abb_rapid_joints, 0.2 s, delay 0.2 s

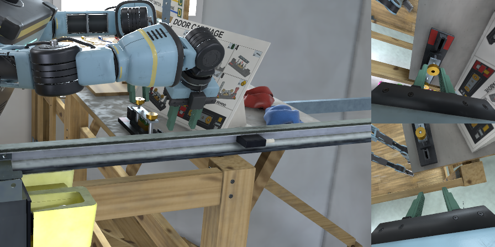R joints 125 32 -90 64 -63 95 -84, 594 -198 108, -18 33 -93, 88 48 0, 45. L joints 118 29 -79 112 89 -86 28, 460 44 90, 15 -22 -96, 83 56 0, 29. Torso joints 411. Base. Camera 674 -1553 555, -5 95 -31, 99 8 8
T_ROB_R: MoveAbsJ [124.5,31.9,-90.1,63.6,-63.4,95.1,-84.4], vmax, fine, tool0;
T_ROB_R: g_MoveTo 45.1;
T_ROB_L: MoveAbsJ [117.8,28.9,-79.1,112.2,88.7,-86.4,27.5], vmax, fine, tool0;
T_ROB_L: g_MoveTo 28.8;
Set_torso [411.2];
Set_base [0.0,0.0,0.0];

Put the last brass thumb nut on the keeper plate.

T_ROB_L: MoveAbsJ [117.5,29.0,-79.2,112.2,88.4,-86.2,27.5], vmax, fine, tool0;
T_ROB_L: g_MoveTo 1.3;
Set_base [0.0,-0.1,0.0];
